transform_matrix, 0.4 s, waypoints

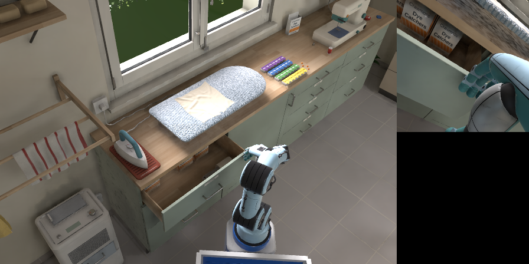R 564 5 153, 9 9 -99, 76 64 12, 65, tips 17 14 148, 25 97 149, 4 97 149, -15 98 145, -33 100 130. Camera -707 245 1715, 69 3 -72, 6 -100 1
matrix: -0.646 0.758 0.092 0.564 0.763 0.641 0.085 0.005 0.006 0.125 -0.992 0.153; gripper: 0.065; thumb: 0.017 0.014 0.148; index: 0.025 0.097 0.149; middle: 0.004 0.097 0.149; ring: -0.015 0.098 0.145; little: -0.033 0.100 0.130

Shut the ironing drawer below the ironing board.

matrix: -0.644 0.759 0.093 0.563 0.765 0.639 0.084 0.002 0.004 0.125 -0.992 0.063; ring: -0.015 0.097 0.145; little: -0.033 0.101 0.130
